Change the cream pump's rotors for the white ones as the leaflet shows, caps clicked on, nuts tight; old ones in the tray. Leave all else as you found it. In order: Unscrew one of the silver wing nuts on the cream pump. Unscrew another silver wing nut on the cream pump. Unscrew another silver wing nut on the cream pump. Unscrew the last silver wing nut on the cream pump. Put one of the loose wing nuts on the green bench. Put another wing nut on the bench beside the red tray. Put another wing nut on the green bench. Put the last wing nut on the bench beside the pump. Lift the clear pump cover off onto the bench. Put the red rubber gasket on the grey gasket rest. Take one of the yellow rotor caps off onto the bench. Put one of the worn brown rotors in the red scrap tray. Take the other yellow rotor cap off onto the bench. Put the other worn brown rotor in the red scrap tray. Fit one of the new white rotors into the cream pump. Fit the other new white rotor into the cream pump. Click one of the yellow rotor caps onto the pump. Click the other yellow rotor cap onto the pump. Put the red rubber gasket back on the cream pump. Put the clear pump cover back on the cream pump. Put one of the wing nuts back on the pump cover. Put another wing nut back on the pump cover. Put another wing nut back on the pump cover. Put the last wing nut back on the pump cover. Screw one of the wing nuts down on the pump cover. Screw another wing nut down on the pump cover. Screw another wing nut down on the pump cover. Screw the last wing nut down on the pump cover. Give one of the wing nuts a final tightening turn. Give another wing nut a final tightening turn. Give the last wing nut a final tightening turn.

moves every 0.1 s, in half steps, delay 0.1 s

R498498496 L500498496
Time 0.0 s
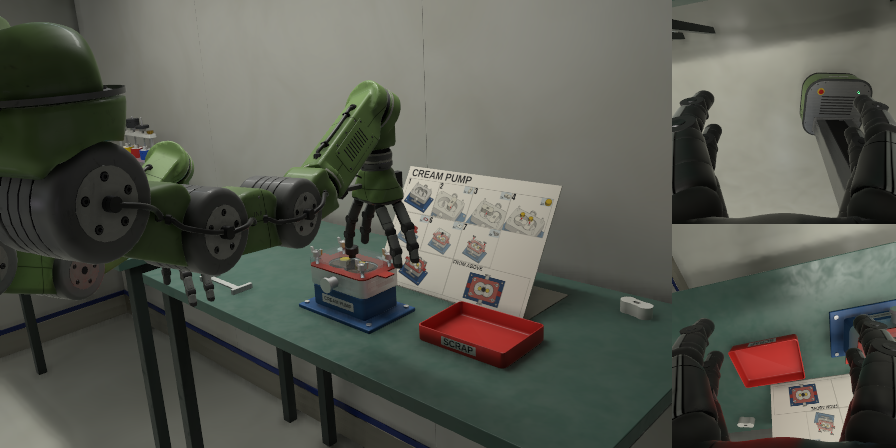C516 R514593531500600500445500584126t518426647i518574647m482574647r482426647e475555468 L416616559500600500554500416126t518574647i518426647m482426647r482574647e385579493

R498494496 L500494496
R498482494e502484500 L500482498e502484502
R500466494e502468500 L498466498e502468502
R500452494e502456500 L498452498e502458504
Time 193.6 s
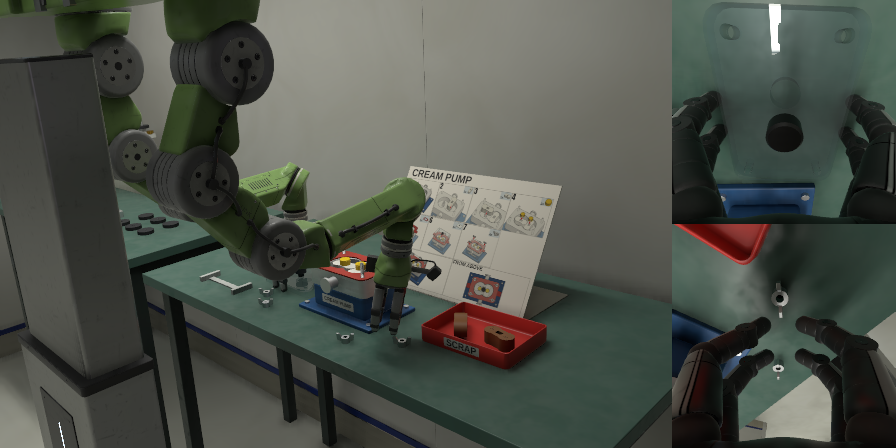C516 R514637547483599503480500402022t518481646i518519646m482519647r482481647e467576495 L468646642500600500576500565117t518566647i518434647m482433647r482567647e415576586

Lt500497500r500501500
Lt500494502i500512503m500512503r500488503
Lt500485503i500525503m500525503r500474503
L498494500t500482503i500530502m500530502r500470502
L498490500t500485502i500525502m500526502r500475502
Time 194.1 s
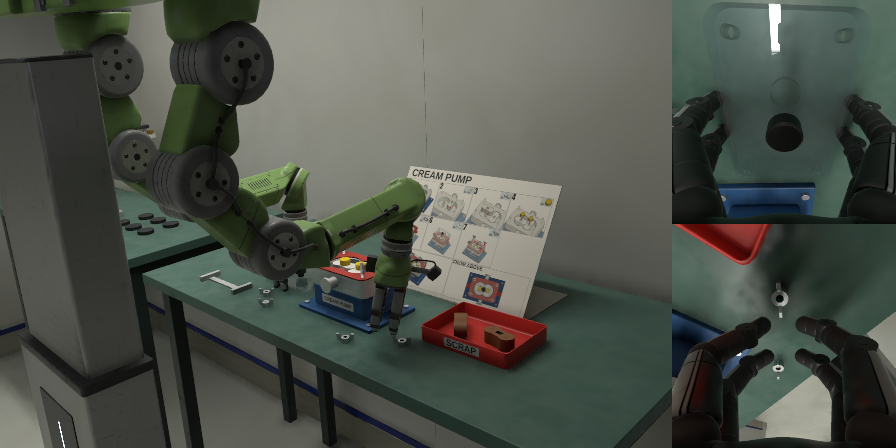C516 R514637547483599503480500402022t518481646i518519646m482519647r482481647e467576495 L467646642500600500576500565111t518564647i518437647m482437647r482564647e415576585

L500478500t500487502i500522502m500523502r500477502
L500470498t500489502i500519502m500520502r500480502
L500468498t500490502i500517502m500517502r500482502
L498470498t500491501i500515502m500515502r500484502
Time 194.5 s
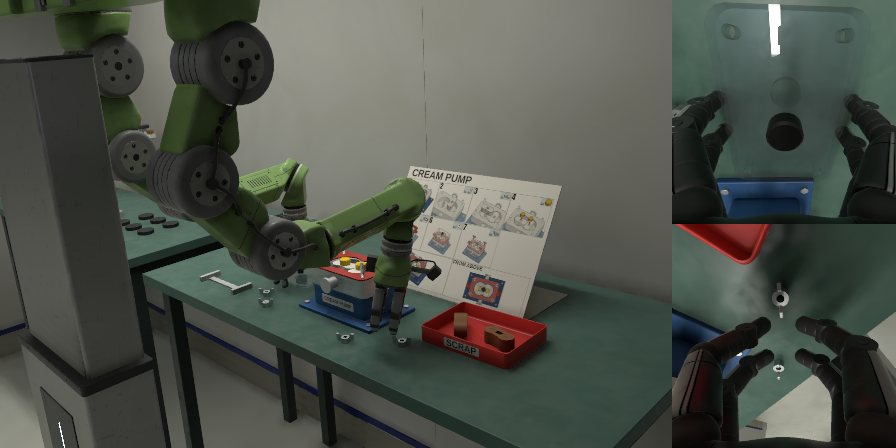C516 R514637548483599503480500402022t518481646i518519646m482519647r482481647e467576495 L467643642500600500576500565111t518564648i518438647m482437647r482564647e414576585

L498480498t500493501i500513502m500513502r500486502
Li500511502m500512502r500487502
Lt500494502i500510502m500511502r500488502
Li500509502m500510502r500489502
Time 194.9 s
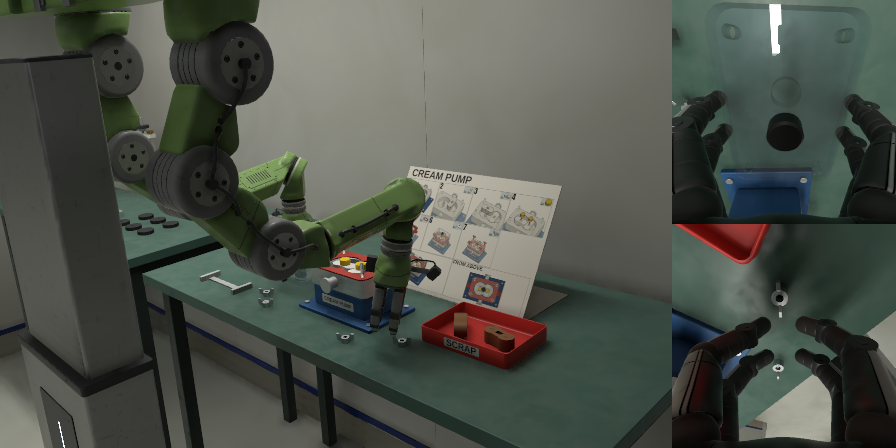C516 R514637547483599503480500402022t518481646i518519646m482519647r482481647e467576495 L467640642500600500576500565111t518565647i518437648m482437647r482564647e414575585

L500492498
L502474492t500493501i500511502m500512502r500488502
L505452488t500492501i500514502m500514502r500485502
L509432485t500491501i500515502m500516502r500484502
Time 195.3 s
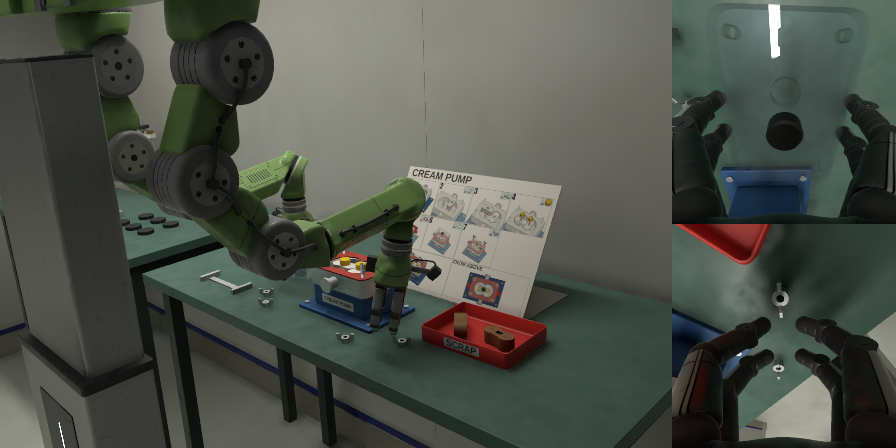C516 R514637548483599503480500402022t518481646i518519646m482519647r482481647e467576495 L468637642500600500576500565112t518565648i518437648m482437647r482564647e414574584

L511422483
L511420481m500515502r500485502
L513422477
L518426471t500493501i500513501m500514502r500487502
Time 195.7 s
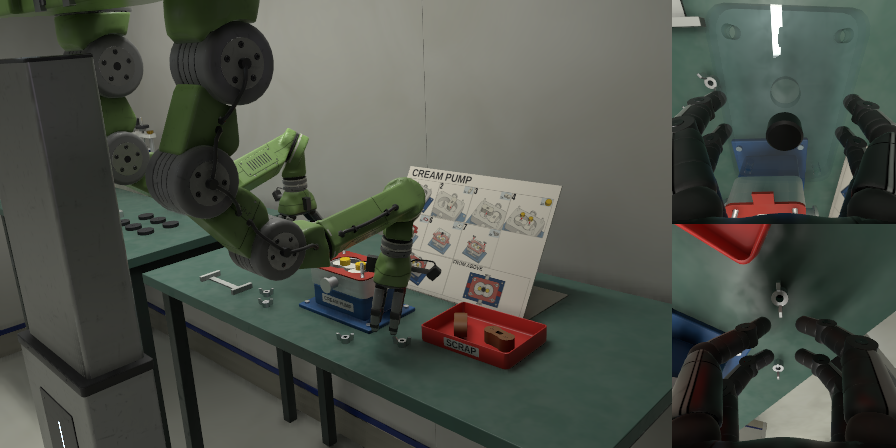C516 R514637547483599503480500402022t518481646i518519646m482519647r482481647e467576495 L470621638501600500576499565111t518564647i518437648m482437647r482564647e415570584

L524430465498498502500
L528436458i500511501m500512502
L532442454t500494502i500510502m500511502r500488503
L535456446500498500500i500509502m500510502r500489502
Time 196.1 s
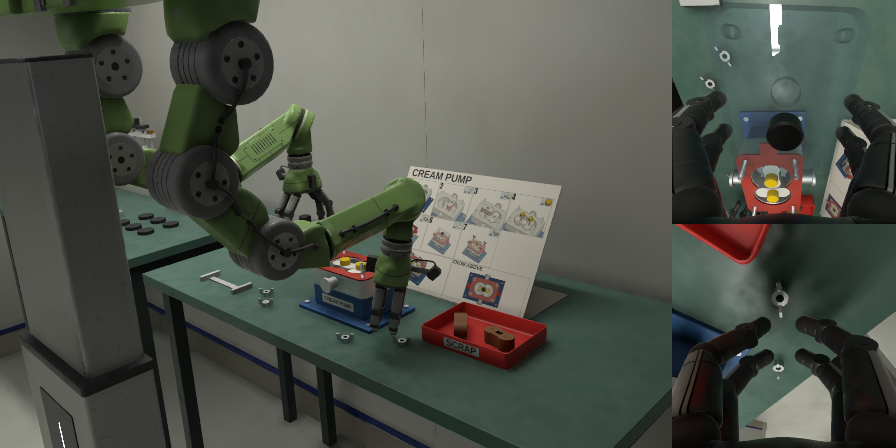C516 R514637547483599503480500402022t518481646i518519646m482519647r482481647e467576495 L475609632500600500576500565111t518565647i518437647m482437647r482564647e417566583

L539468440t500495501m500509502r500490502
L543482436500498500500t500494501i500510502m500511502r500488502
L545490435t500492501i500513502m500514502r500486502
L545496435498498500500
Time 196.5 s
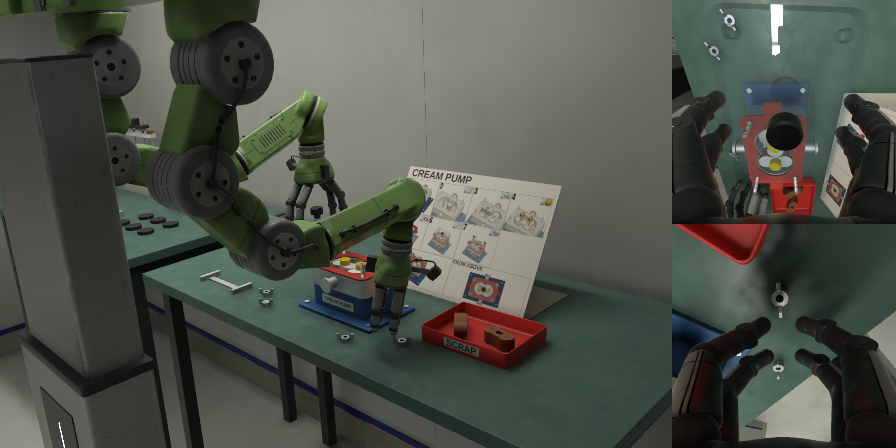C516 R514637547483599503480500402022t518481646i518519646m482519647r482481647e467576495 L485602618500600501575500567112t518565648i518437647m482437647r482564647e422563578

L545496435
L542498434500498500500
L542500434
L541504436500498500500
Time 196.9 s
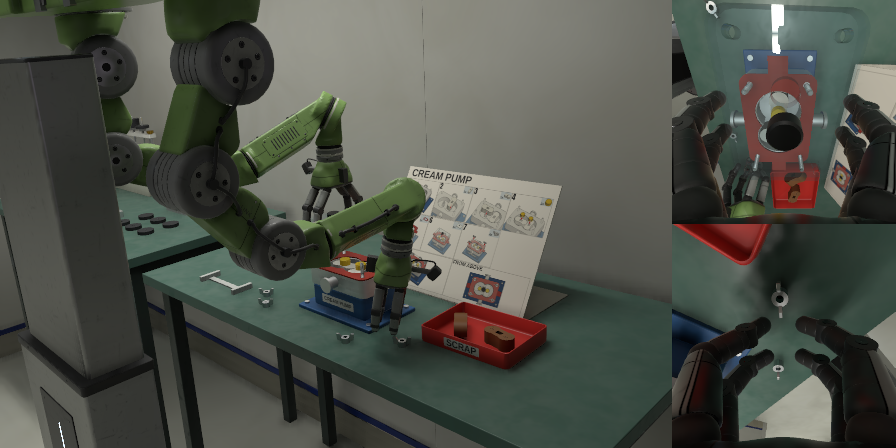C516 R514637547483599503480500402022t518481646i518519646m482519647r482481647e467576495 L493602606499600500574500567111t518564647i518437647m482437647r482564647e426563575

L535508444
L520516465
L507520488t500494501i500512502m500512502r500488502
L498520498
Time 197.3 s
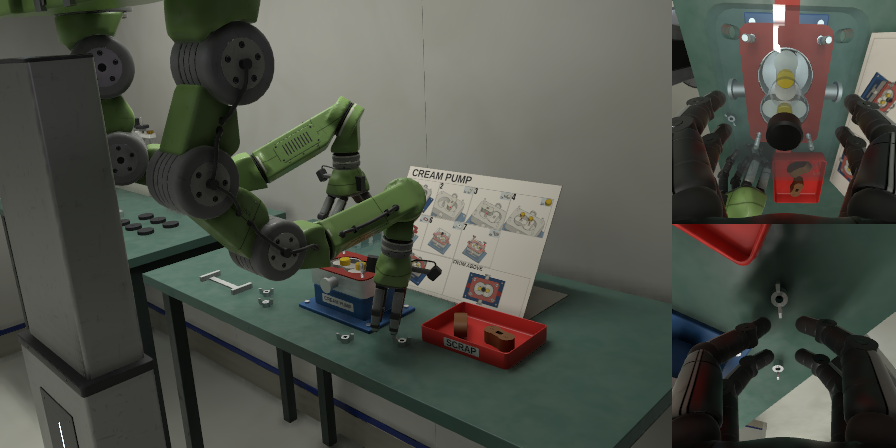C516 R514637547483599503480500402022t518481646i518519646m482519647r482481647e467576495 L501605594499600501573501568111t518564647i518437647m482437647r482564647e430564572

L496516502
L496508500
hold
L498496498
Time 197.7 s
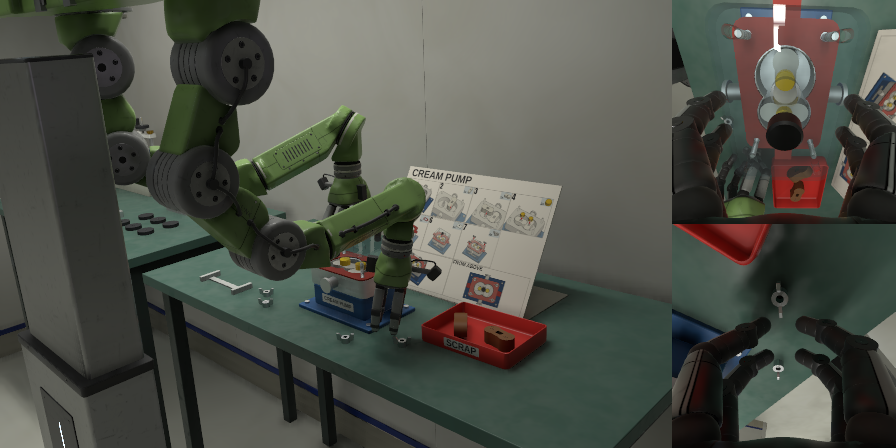C516 R514637547483599503480500402022t518481646i518519646m482519647r482481647e467576495 L501609594499600500573500568112t518565647i518437647m482437647r482564647e430567572

hold
hold
L496502500
L496506500500498498500
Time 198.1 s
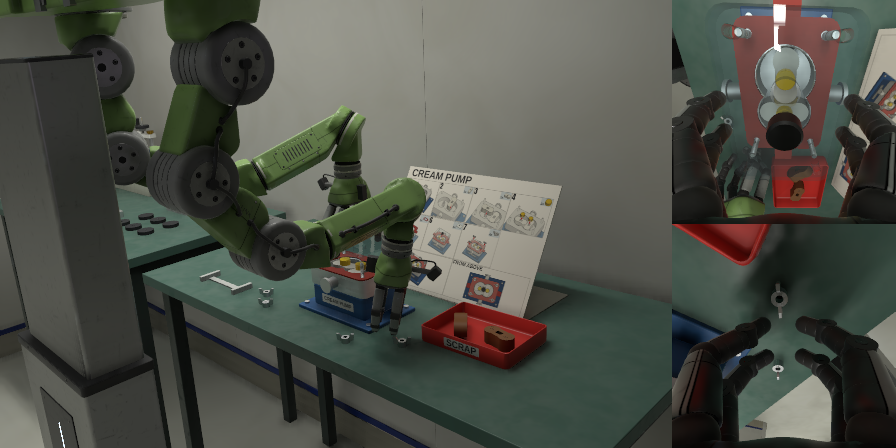C516 R514637547483598503480500402022t518481646i518519646m482519647r482481647e467576495 L501609594499600500573500568112t518565647i518437647m482437647r482564647e430567572

L498506500
L498504500
L498504498
L498504498
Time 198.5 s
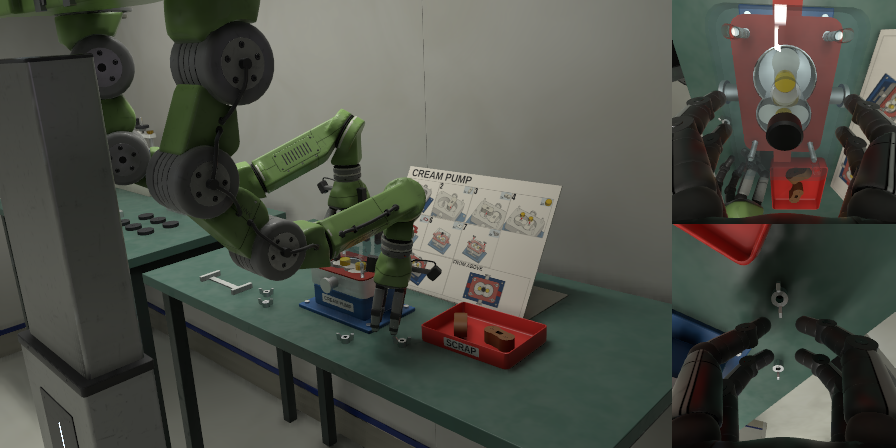C516 R514637547483599503480500402022t518481646i518519646m482519647r482481647e467576495 L501611594500600500573500569112t518565647i518437647m482437647r482564647e429568572

L498502500
L496504500
hold
hold
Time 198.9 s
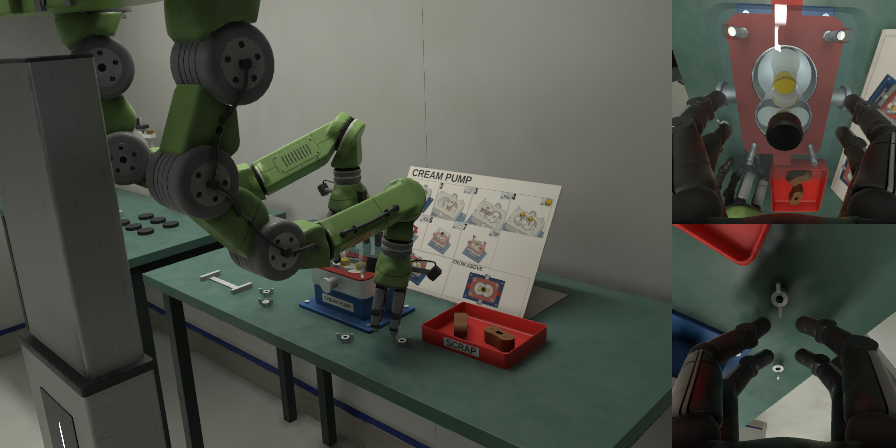C516 R514637547483598503480500402022t518481646i518519646m482519647r482481647e467576495 L501612595500600500573500569112t518565647i518437647m482437647r482564647e429569572

hold
hold
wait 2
L498506498
L498516498
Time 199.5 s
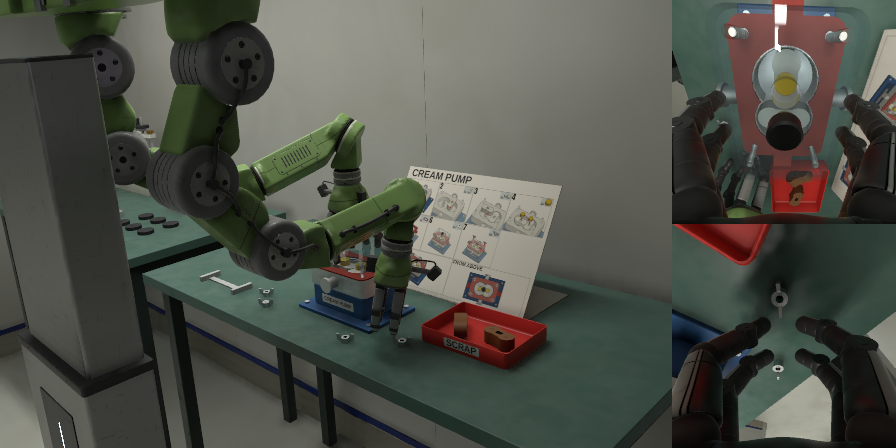C516 R514637547483598503480500402022t518481646i518519646m482519647r482481647e467576495 L501614594500600500573500569112t518565647i518437647m482437647r482564647e429569572

L498520500
R498500500 L498518500
R496510502500498500500 L498512500
R496520504500496500500 L498510498t500495501i500508501m500509501r500491501
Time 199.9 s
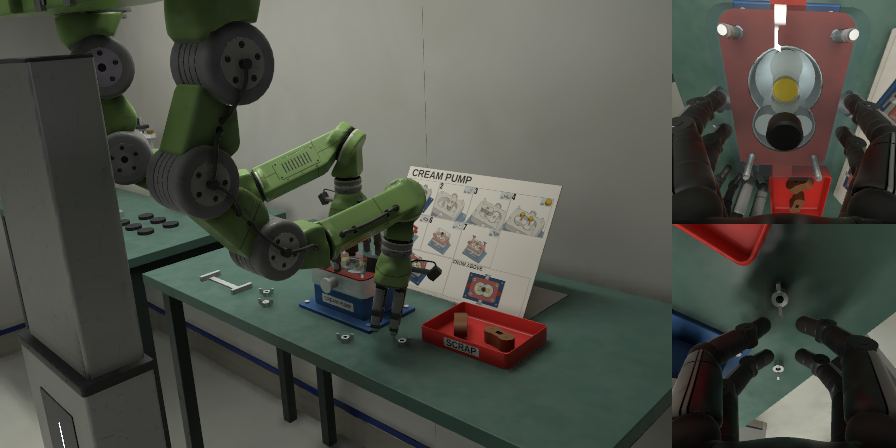C516 R514638547483599503480500402022t518481646i518519646m482519647r482481647e467576495 L501618594499600500573500569112t518565647i518437647m482437647r482564647e429570571

R496524502 Lt500498501i500503501m500503501r500497501
R496526500t500502500i500498500m500497500r500503500 L496500500500500500500t500503500i500497500m500497500r500503500
R498520500t500504500i500496500m500495500r500505500 Lt500507500i500493500m500492500r500507500
R498512500t500504500i500496500m500495500r500505500 Lt500506499i500494499m500493499
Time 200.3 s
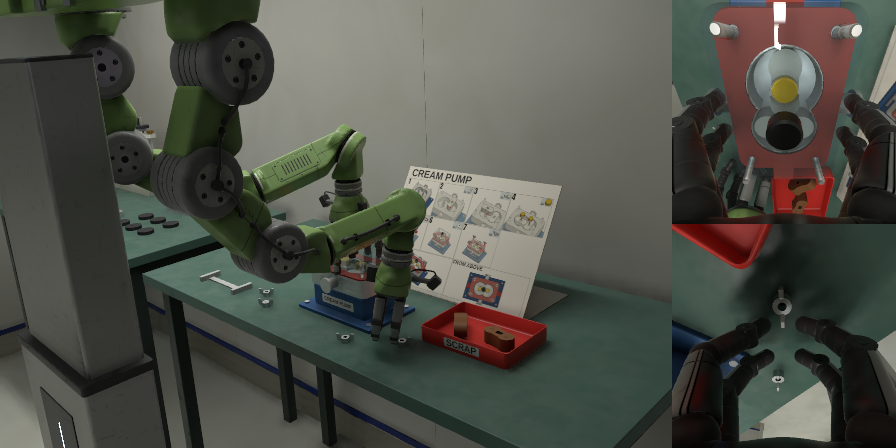C516 R514644548483598503481499402019t518483646i518518646m482517647r482483647e467578495 L501619594500600500574500567117t518567648i518434647m482435648r482567647e428571572

R498506500t500504500i500496500m500495500r500506500 Li500495499
R498502498t500504500i500496500m500495500r500506500 L498498498m500498499
Rt500504500i500496500m500494500r500506500 L498492498r500501500
Rt500504500i500495500m500494500r500506500 L498484498m500499500
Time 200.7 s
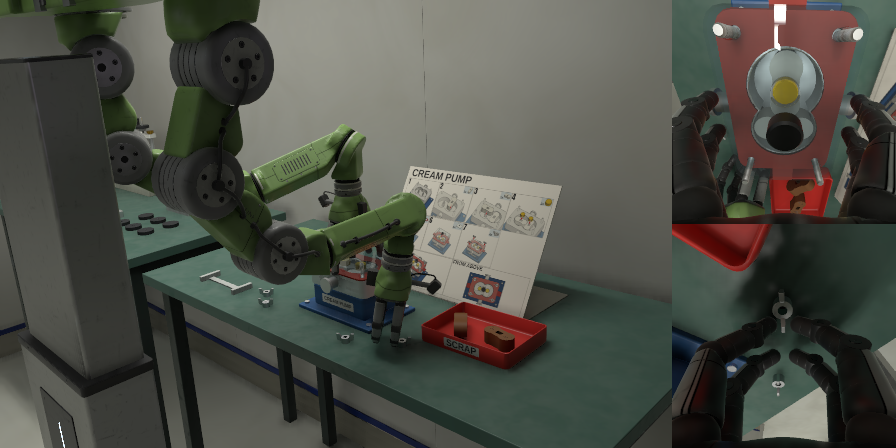C516 R514645548483598503481500402010t518487646i518513646m482512647r482489647e467578495 L501619594500600500573500568125t518571647i518430647m482430647r482570647e428571571

Rt500504500i500495500m500494500r500506500 L498472500
Rt500504500i500495500m500495499 L498464500t500496500i500503500m500503500r500498500
R498498500t500504500i500495500m500496499 L494458502t500491500i500509500m500509500r500492500
Rt500502499i500497499m500495498r500505498 L486456505500496500500t500488500i500512500m500512500r500489500
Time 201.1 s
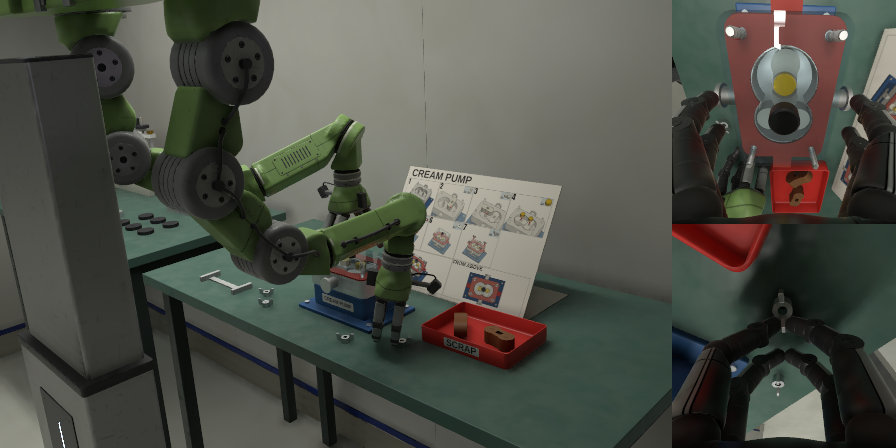C516 R514645548483598503481500402002t518491647i518509647m482507647r482494648e467578495 L501611595500600500573500568117t518567647i518433647m482433647r482568647e429568572

R498494500t500507496i500489494m500487494r500513493 L463456518498486498500t500490500i500512500m500511500r500490500
R498488500t500512494i500481490m500480490r500521489 L438464533494478496500t500494500i500511500m500511500r500490499
R496480500t500514493i500480489m500478487r500523487 L420482544494470494500t500496500i500512500m500511500r500490499
R496474500m500478488 L413502549494468492500t500496500i500512500m500511500r500490500
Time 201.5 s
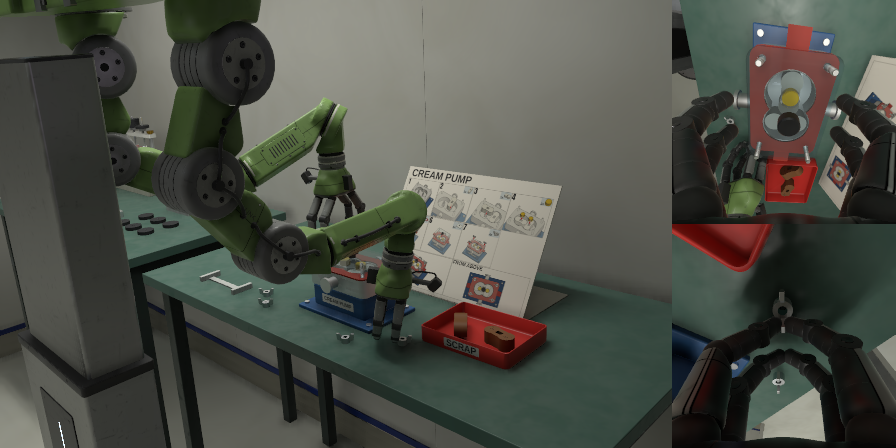C516 R514643548483598503481500402000t519492646i518507646m482506647r482495647e467578495 L492604600503600498564500577094t518557647i518446647m482446647r482556647e424567573

R498472500 L411522549494468492500t500494500i500512500m500511500r500488500
R498476500t500509496i500487494m500484492r500516492 L414538547496468494500t500492500i500512500m500512500r500488500
R500484500t500505498i500492497m500490496r500511496 L426556542496472496500t500491500i500512500m500512500r500488500
R500494498r500511495 L436570536498476496500t500491500i500512500m500512500r500488500
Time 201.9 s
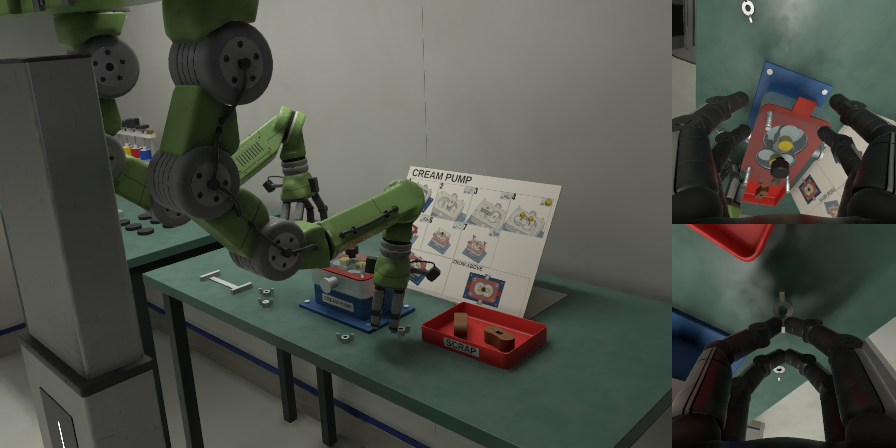C516 R514638548483599503481500402000t519492646i518507646m482506647r482495647e467576495 L474610610510599496544500590072t518549647i518461647m482459647r482542647e410573572

Rm500489495 L442578531498478494500t500491500i500512500m500512500r500488500
Ri500491496 L444580529500480494500t500492500i500512500m500512500r500488500
L446574529500482494500t500489500i500512500m500513500r500488500
L449566527500482496500t500488500i500505500m500506500r500489500
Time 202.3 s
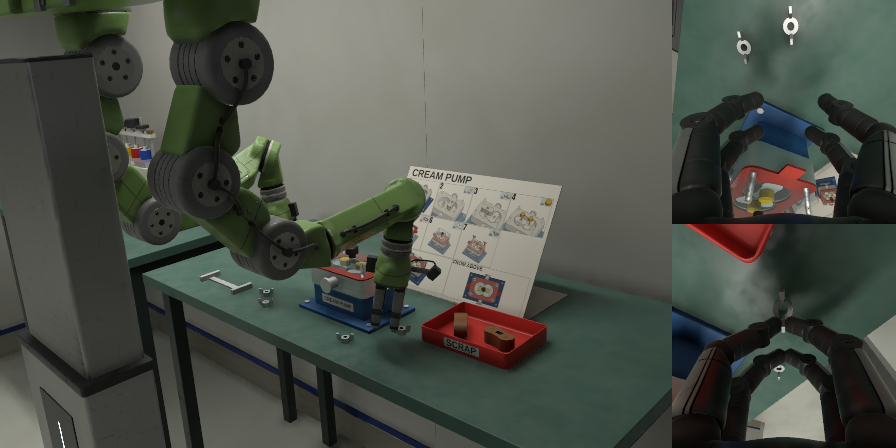C516 R514638548483598503481500402000t519492646i518508646m482506647r482495647e467576495 L461629618515599495528501596044t518536647i518476647m482475647r482527647e398583567

L461552520500486496500t500488500i500505500m500506500r500495500
L475536513502490498500t500487500r500495500
L486516505t500497499i500507498m500508498r500494498
L494504500t500491496i500516494m500516494r500483494
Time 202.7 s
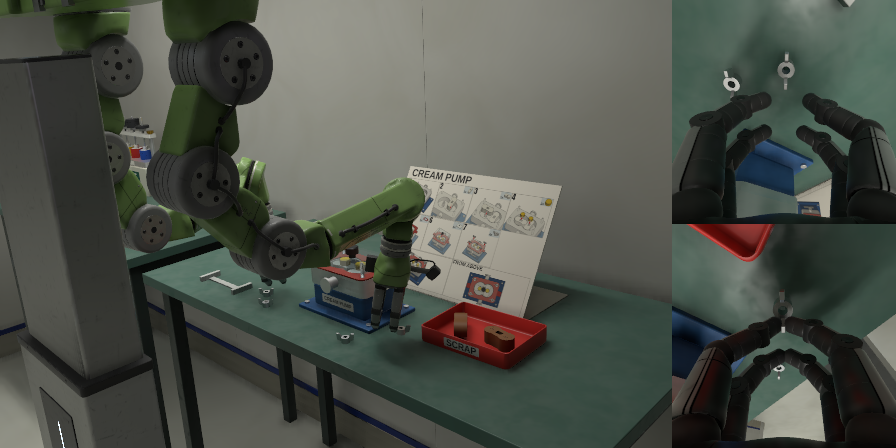C516 R514638548483598503481500402000t519492646i518508646m482506647r482495647e467576495 L455637622517598496521500598024t518522647i518482647m482481647r482519646e395585564

Lt500498499i500501499m500501499r500498499
Lt500492498i500505498m500505498r500494498
R498496500 L500500498t500502502i500491503m500491503r500508503
R497482510 L500508500t500502501i500497501m500497501r500503501
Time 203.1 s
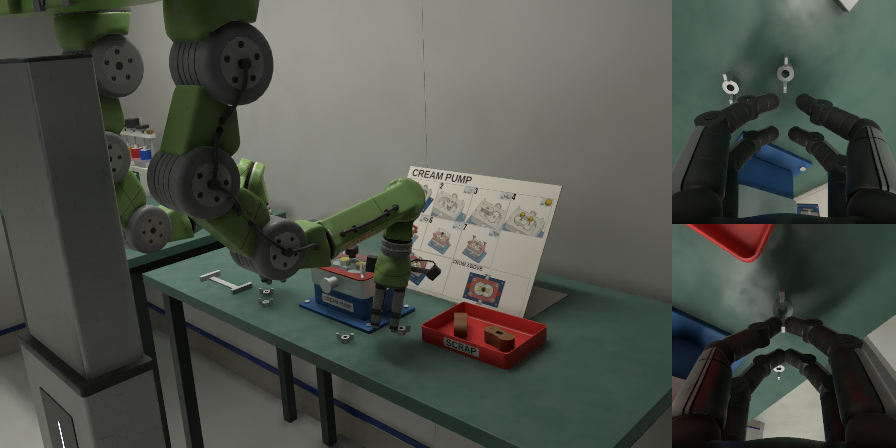C516 R514638548483598503481500402000t519492646i518508646m482506647r482495647e467576495 L454637622517598497521500598013t518517645i518488644m482488644r482512644e395585564

R497466520 L498518500t500502502i500493503m500493503r500507503
R498446534 L498524498m500496501r500504501
R498430544 L498526496500500498500i500500501m500501501r500500501
R497418550t500507497i500490495m500488494r500512494 L498520498t500495500i500505500m500505500r500496500
